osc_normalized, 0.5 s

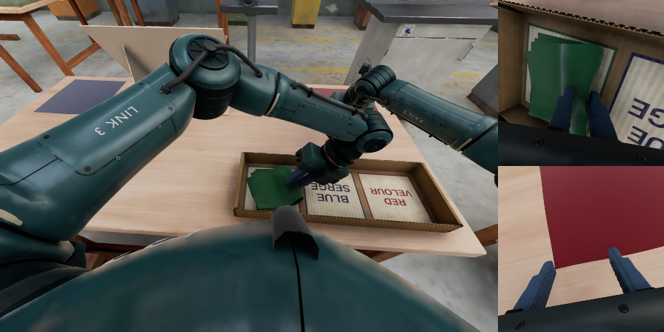R 673 -185 52, 57 5 -82, 9 -100 0, 70. L 389 -56 27, -5 49 -87, 9 -87 -49, 20. Base. Head 10 52. Camera 103 13 444, 61 11 -79, 17 -98 0

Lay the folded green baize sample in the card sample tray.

[0.000, 0.000, 0.000, 0.000, 0.000, 0.000, -0.27, 0.012, -0.078, 0.123, -0.336, -0.031, -0.004, 0.64, 0.000, 0.000, 0.000, 0.000, 0.000]
